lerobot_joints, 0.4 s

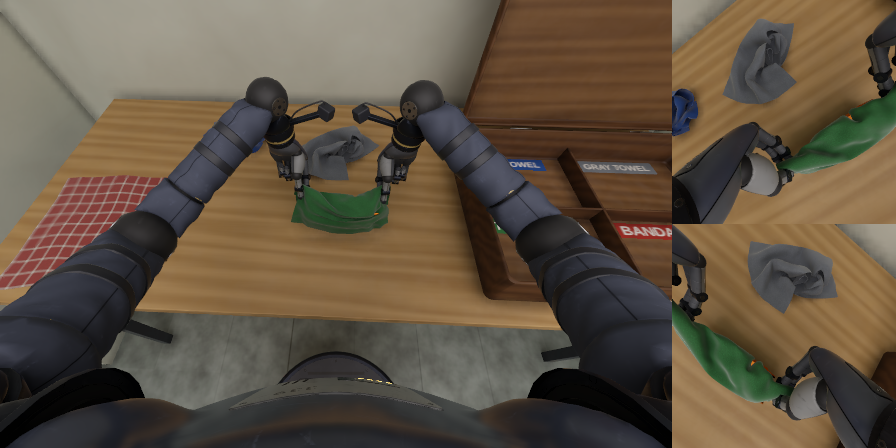R joints 51 22 -46 86 55 -105 45, 516 -109 112, -60 10 -79, 80 5 -60, 0, tips 14 34 125, 24 49 125, 6 51 126, -10 43 56, -22 42 51. L joints 51 17 -45 82 52 -105 42, 525 82 111, -61 -7 -79, -80 9 60, 0, tips 15 -40 123, 24 -55 125, 6 -53 124, -10 -42 59, -22 -41 53. Torso joints 724. Base. Head 0 58. Camera 119 0 621, 53 0 -85, 0 -100 0
{"right_j1.pos": 51.1, "right_j2.pos": 22.5, "right_j3.pos": -46.3, "right_j4.pos": 86.0, "right_j5.pos": 55.1, "right_j6.pos": -104.6, "right_j7.pos": 45.2, "right_grip.pos": 0, "right_thumb_x.pos": 14.2, "right_thumb_y.pos": 34.4, "right_thumb_z.pos": 125.4, "right_index_x.pos": 24.4, "right_index_y.pos": 48.7, "right_index_z.pos": 125.2, "right_middle_x.pos": 6.3, "right_middle_y.pos": 50.9, "right_middle_z.pos": 125.9, "right_ring_x.pos": -10.1, "right_ring_y.pos": 43.2, "right_ring_z.pos": 55.6, "right_little_x.pos": -21.9, "right_little_y.pos": 41.9, "right_little_z.pos": 50.7, "left_j1.pos": 51.5, "left_j2.pos": 17.0, "left_j3.pos": -44.9, "left_j4.pos": 81.8, "left_j5.pos": 51.6, "left_j6.pos": -105.4, "left_j7.pos": 41.7, "left_grip.pos": 0, "left_thumb_x.pos": 15.3, "left_thumb_y.pos": -39.8, "left_thumb_z.pos": 123.3, "left_index_x.pos": 23.6, "left_index_y.pos": -55.4, "left_index_z.pos": 125.0, "left_middle_x.pos": 6.5, "left_middle_y.pos": -53.4, "left_middle_z.pos": 124.3, "left_ring_x.pos": -9.8, "left_ring_y.pos": -41.8, "left_ring_z.pos": 58.7, "left_little_x.pos": -21.7, "left_little_y.pos": -40.7, "left_little_z.pos": 53.3, "t1.pos": 723.6, "forward.pos": 0.0, "left.pos": 0.0, "turn_left.pos": 0.0, "pan.pos": 0.0, "tilt.pos": 57.9}

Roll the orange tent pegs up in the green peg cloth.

{"right_j1.pos": 55.5, "right_j2.pos": 20.0, "right_j3.pos": -50.6, "right_j4.pos": 73.7, "right_j5.pos": 60.9, "right_j6.pos": -104.7, "right_j7.pos": 42.0, "right_grip.pos": 0, "right_thumb_x.pos": 16.3, "right_thumb_y.pos": 51.9, "right_thumb_z.pos": 120.3, "right_index_x.pos": 21.3, "right_index_y.pos": 40.2, "right_index_z.pos": 122.4, "right_middle_x.pos": 5.5, "right_middle_y.pos": 43.2, "right_middle_z.pos": 121.9, "right_ring_x.pos": -10.5, "right_ring_y.pos": 42.9, "right_ring_z.pos": 55.6, "right_little_x.pos": -21.3, "right_little_y.pos": 41.2, "right_little_z.pos": 51.3, "left_j1.pos": 54.9, "left_j2.pos": 12.9, "left_j3.pos": -45.9, "left_j4.pos": 68.7, "left_j5.pos": 53.8, "left_j6.pos": -107.3, "left_j7.pos": 37.4, "left_grip.pos": 0, "left_thumb_x.pos": 15.3, "left_thumb_y.pos": -42.8, "left_thumb_z.pos": 123.3, "left_index_x.pos": 23.6, "left_index_y.pos": -53.4, "left_index_z.pos": 125.0, "left_middle_x.pos": 5.6, "left_middle_y.pos": -51.4, "left_middle_z.pos": 124.4, "left_ring_x.pos": -9.8, "left_ring_y.pos": -42.5, "left_ring_z.pos": 58.3, "left_little_x.pos": -21.7, "left_little_y.pos": -40.7, "left_little_z.pos": 52.3, "t1.pos": 724.3, "forward.pos": 0.0, "left.pos": 0.0, "turn_left.pos": 0.0, "pan.pos": 0.0, "tilt.pos": 57.9}
